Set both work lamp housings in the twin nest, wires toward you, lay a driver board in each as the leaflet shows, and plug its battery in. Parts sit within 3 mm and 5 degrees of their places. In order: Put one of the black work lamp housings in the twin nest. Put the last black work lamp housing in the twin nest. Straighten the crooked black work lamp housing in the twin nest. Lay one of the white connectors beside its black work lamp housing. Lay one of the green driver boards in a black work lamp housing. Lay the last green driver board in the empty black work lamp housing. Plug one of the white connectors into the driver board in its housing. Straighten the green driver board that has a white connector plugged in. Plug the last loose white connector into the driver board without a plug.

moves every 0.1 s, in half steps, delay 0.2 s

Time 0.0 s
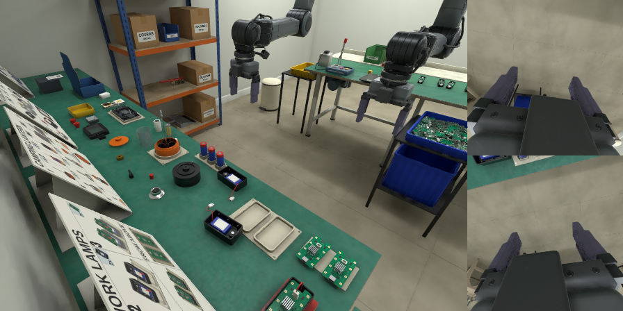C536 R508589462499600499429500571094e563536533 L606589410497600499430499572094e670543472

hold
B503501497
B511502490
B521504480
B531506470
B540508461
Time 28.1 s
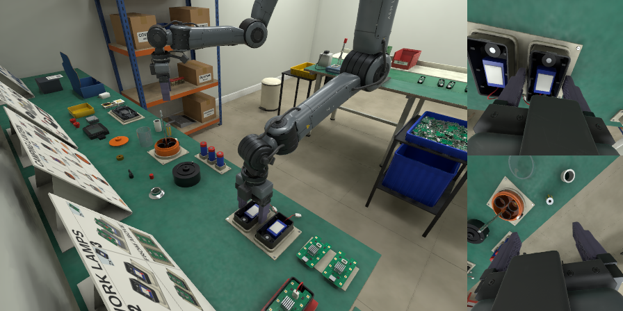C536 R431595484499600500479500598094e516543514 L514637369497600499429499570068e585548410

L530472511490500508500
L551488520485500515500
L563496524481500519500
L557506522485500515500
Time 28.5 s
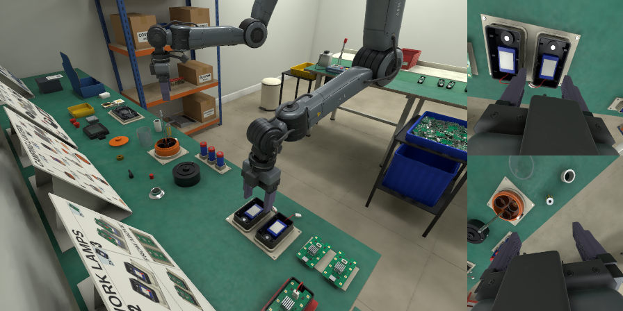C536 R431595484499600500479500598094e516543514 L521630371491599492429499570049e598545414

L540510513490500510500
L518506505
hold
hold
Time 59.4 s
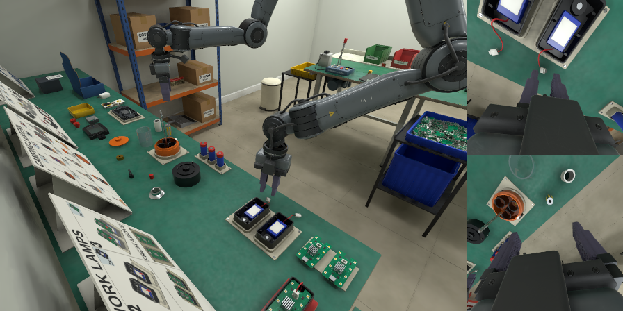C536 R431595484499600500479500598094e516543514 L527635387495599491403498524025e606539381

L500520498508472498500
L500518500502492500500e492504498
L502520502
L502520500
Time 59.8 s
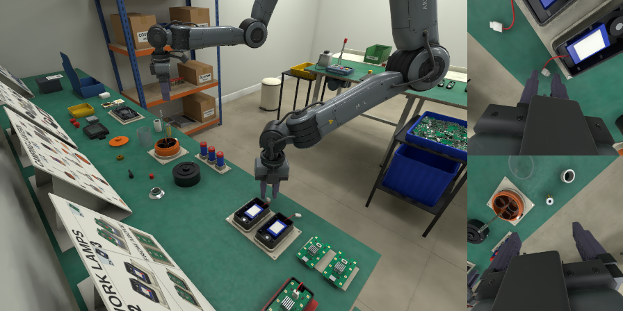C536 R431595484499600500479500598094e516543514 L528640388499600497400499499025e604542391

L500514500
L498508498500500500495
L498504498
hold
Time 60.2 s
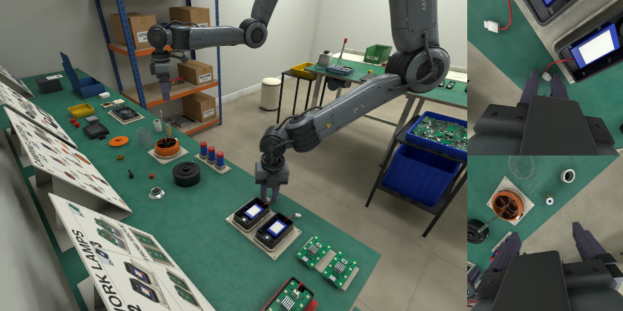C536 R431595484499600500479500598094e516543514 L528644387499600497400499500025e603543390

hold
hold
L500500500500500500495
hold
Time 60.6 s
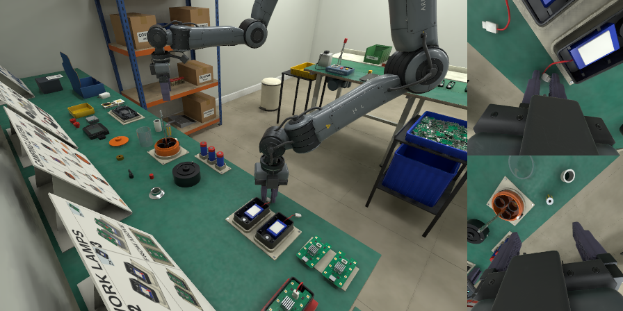C536 R431595484499600500479500598094e516543514 L528644387499600497400499500020e603543390

L500500500500500500495
hold
L500500500500500500497
hold
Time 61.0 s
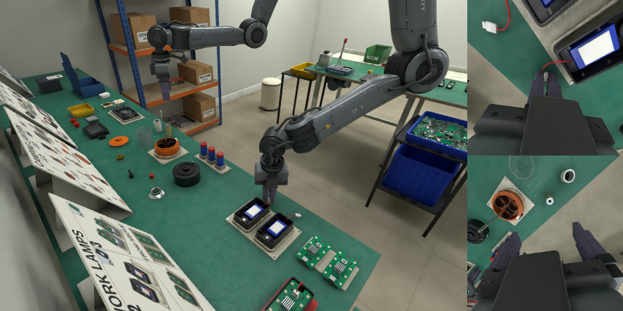C536 R431595484499600500479500598094e516543514 L528644387499600497400499500010e603543390

L500500500500500500497
hold
hold
L502500500500502500505
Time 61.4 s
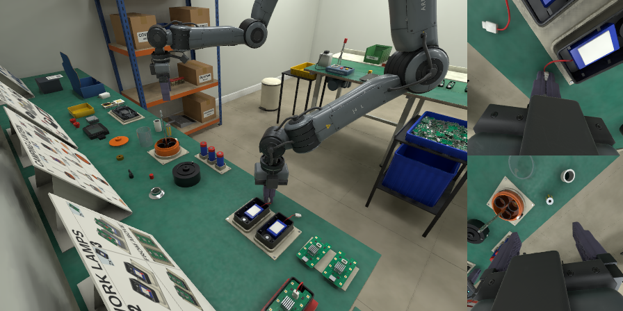C536 R431595484499600500479500598094e516543514 L528644387499600497400499500006e603543390

L504498502500508500500
L508494504500520500500
L510494504500540500500
L508496502500560500500
L508498500500570500500
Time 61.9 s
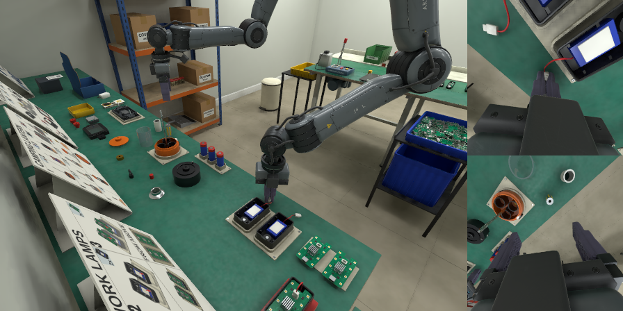C536 R431595484499600500479500598094e516543514 L529643388498600497401499512006e604541386

L510500502500572500500e488484436
L514504503502572500500e484482437
L512506502502570500500
L510504500500556500500
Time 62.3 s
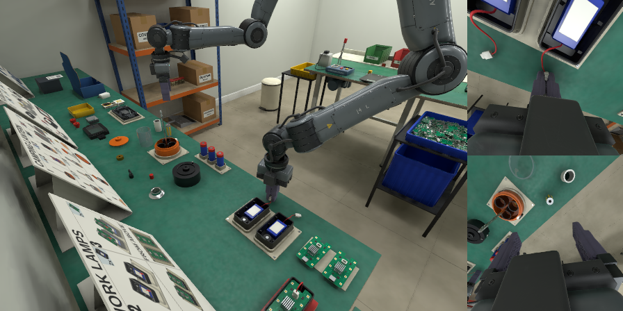C536 R431595484499600500479500598094e516543514 L531643388497600498421499561006e601538372

L506502500500538500500
L504502500502520500500
hold
hold
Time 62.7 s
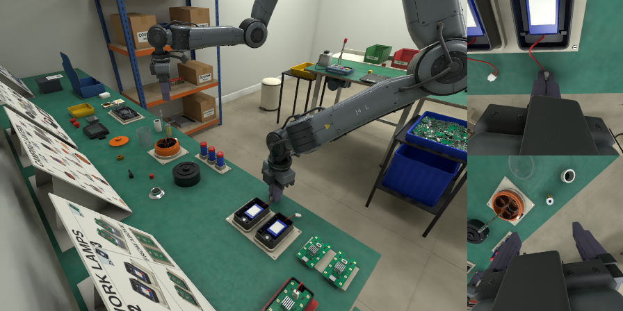C536 R431595484499600500479500598094e516543514 L533644388496600500449498586006e599536366

hold
hold
hold
L498498502
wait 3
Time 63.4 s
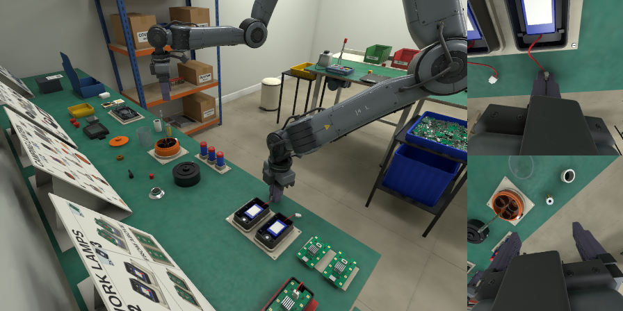C536 R431595484499600500479500598094e516543514 L533644388496600500450498586006e599536366

L500500500498500500520
hold
L500500500500500500500
hold
hold
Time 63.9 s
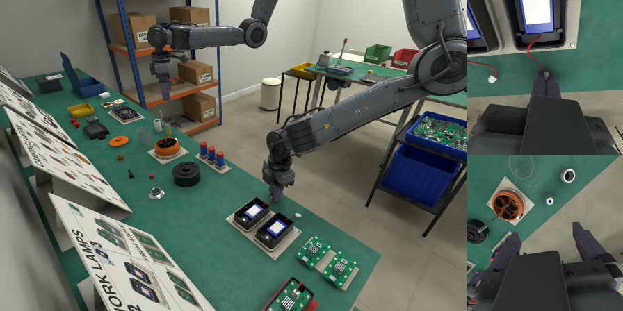C536 R431595484499600500479500598094e516543514 L533644388496600499450499586006e599536366

hold
hold
hold
L500496500
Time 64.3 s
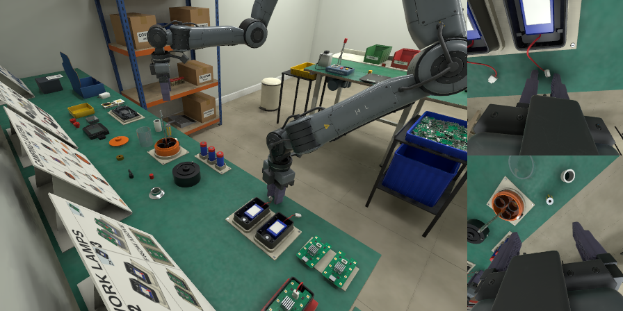C536 R431595484499600500479500598094e516543514 L533644388496600500450499586026e599536366

L500488500
L500478496496490504500
L496466488492474510500
L491464486490468512500
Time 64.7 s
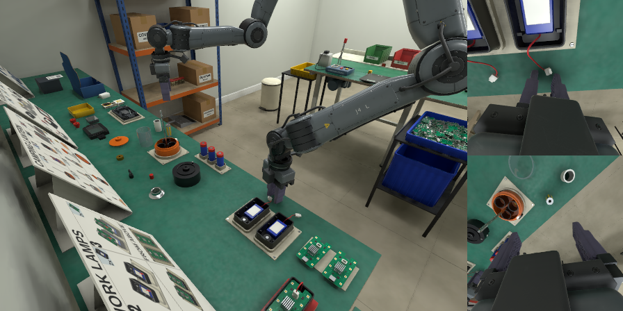C536 R431595484499600500479500598094e516543514 L533642388496600499449499586026e601535366

L490468488488468512500
L490478494492476510500
hold
L498498500
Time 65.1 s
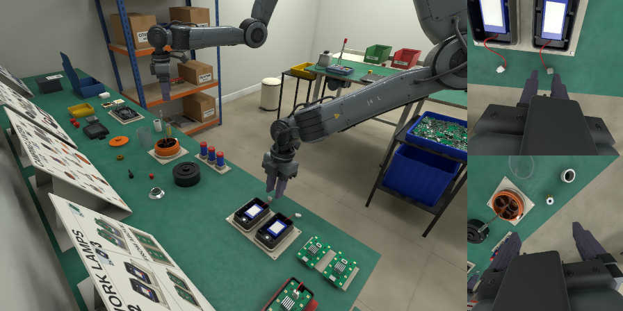C536 R431595484499600500479500598094e516543514 L531634386488599490431499572026e606532365

hold
hold
L502500500502482498500
L502500502504462498500
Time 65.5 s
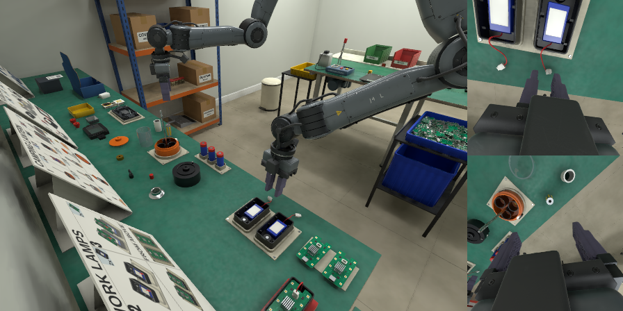C536 R431595484499600500479500598094e516543514 L531634386487599489429498571026e606532365

L502502504508442496500e514522564
L504502504510426494500
L504500504512418496500
L504500506512416498500
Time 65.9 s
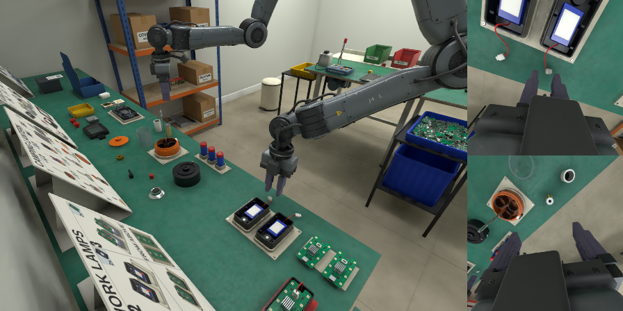C536 R431595484499600500479500598094e516543514 L531634386493599490409498542026e610537379

L504502506512418500500
L500500504512418502500
L500498504512420504500e489506592
L498500504510420506500
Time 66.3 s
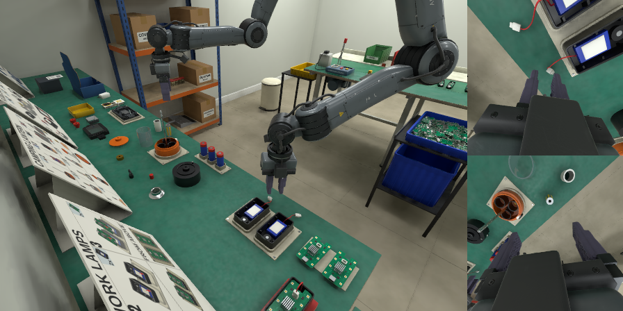C536 R431595484499600500479500598094e516543514 L532634388499600498402498478026e609541405

L498500500508418508500
L498500502508418510500e487490573
L498500500506420510500e505488536
L498498496504418510500e522486509
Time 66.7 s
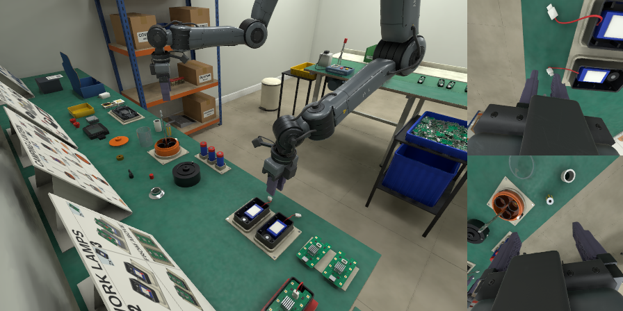C536 R431595484498600500479500598094e516543514 L531634388492600505435499424026e606540424

L498498496502418512500e532484501
L498498498501422514500e536482495
L500500500500436510500e528484499
L502500500500454508500e516490503
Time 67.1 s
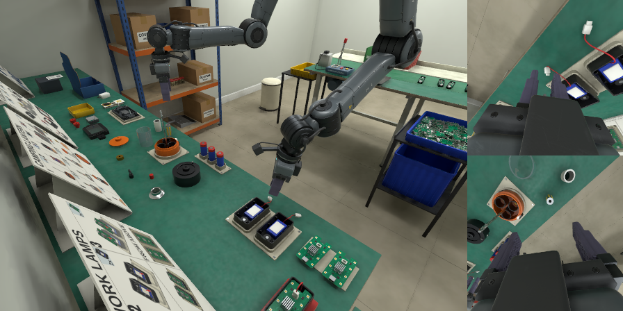C536 R431595484499600500479500598094e516543514 L530634388482598500492498400026e612537424

L500498500500476504500
hold
hold
hold
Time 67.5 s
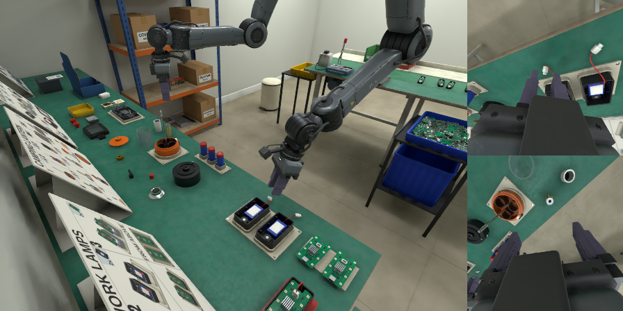C536 R431595484499600500479500598094e516543514 L531633388478597494522499402026e614535425

L498504500495500518500e518490497
L494506498491502538500
L498508498488502554500
L494506498486502567500
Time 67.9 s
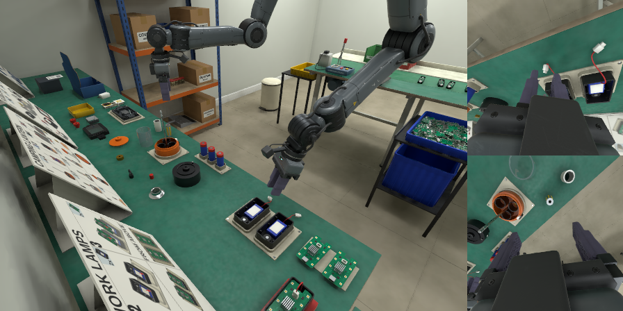C536 R431595484499600500479500598094e516543514 L530634387465593491521499402026e617533425

L496508500486504569500
L494512500486504569500
L496518498490502554500e467530473
L498522500495500528500e463526485
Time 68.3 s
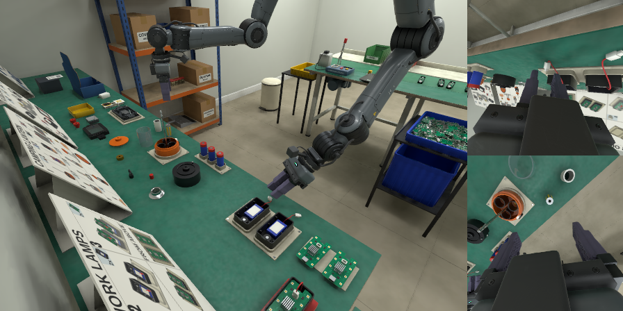C536 R431595484499600500479500598094e516543514 L529637387424563485520499402026e618533423

L496520500e476516491
L500514500
L500508500498500500480
hold
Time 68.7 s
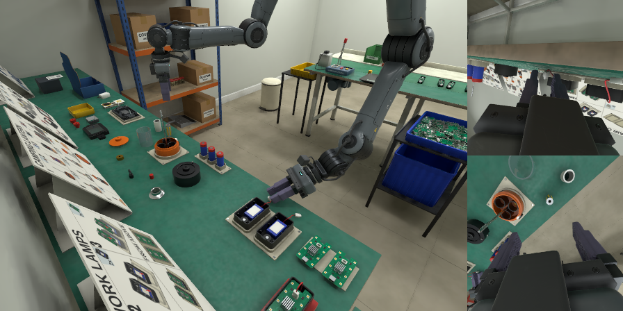C536 R431595484498600500479500598094e516543514 L529641387417553483520500402026e613537420

L500500500
hold
hold
hold
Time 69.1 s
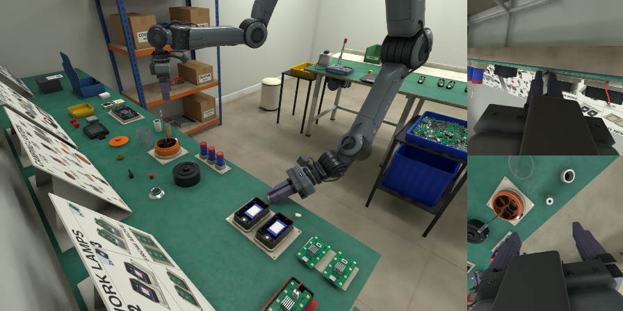C536 R431595484499600500479500598094e516543514 L529641387417553483520499402002e612537420

L500498500500508500500
L500496500500522500500e505504466
L500490496500540500500e504506444
L500484498500558500500e505508410
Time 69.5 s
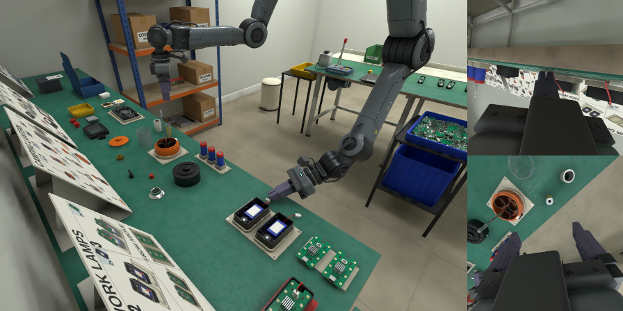C536 R431595484499600500479500598094e516543514 L529641388416553489512499401002e613538417

L500478500500568500500
L500476500502572500500
L502476502502572500500
L504476502500572500500
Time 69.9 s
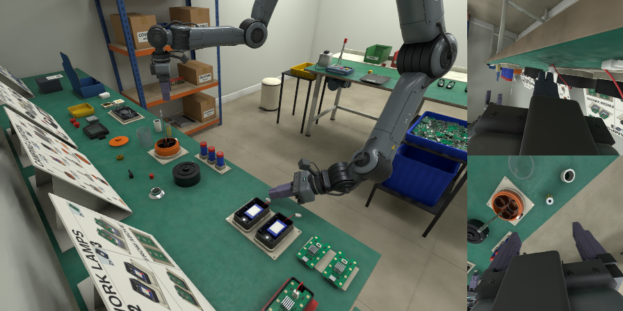C536 R431595484499600500479500598094e516543514 L530636387420553530464499407002e613538393

L504476502500572500500
L502476502500572498500
L502478502498570498500
L506480502492566496500e419478421
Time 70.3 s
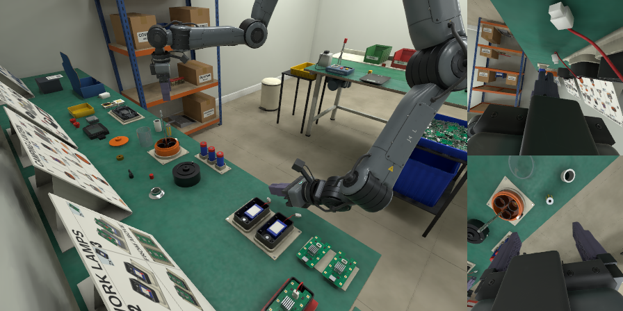C536 R431595484498600500479500598094e516543514 L530631387447553566421499438002e599536367

L510484504480564497500
L512488508468562497500
L512492510460558497500
L512492508458558500500
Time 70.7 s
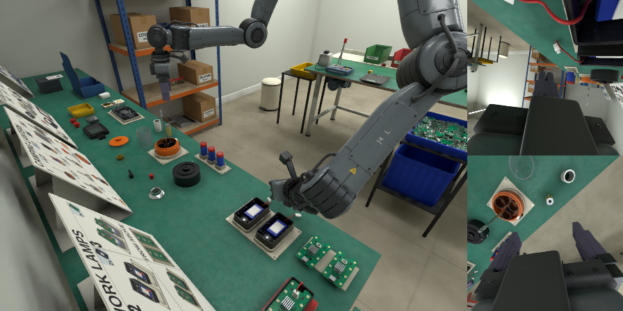C536 R431595484498600500479500598094e516543514 L532627388484565574402495483002e588532354

L510494508458556500500
L506496508456550504500
L506504508454544512500
L508516506451538520500
